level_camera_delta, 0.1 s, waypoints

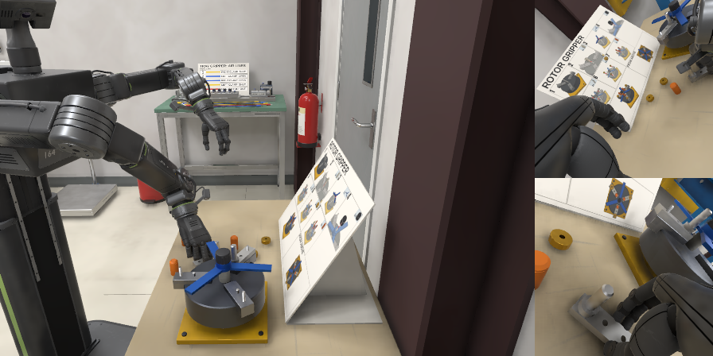R -166 529 765, 1 100 0, 58 0 -82, 18, tips 13 22 104, 20 52 105, 5 52 105, -9 34 54, -18 33 49. L -161 329 1049, 0 100 0, -77 0 64, 55, tips 13 -5 104, 20 -73 106, 6 -73 105, -8 -34 56, -18 -33 50. Base. Camera 542, 0 38 93, 100 1 0

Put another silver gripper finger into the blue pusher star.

R500499500501499500485t502521493i499489496m500492496r500500499l501500499 L500500500500500499501t500500500i500500500m499500500l500500500 B500501500
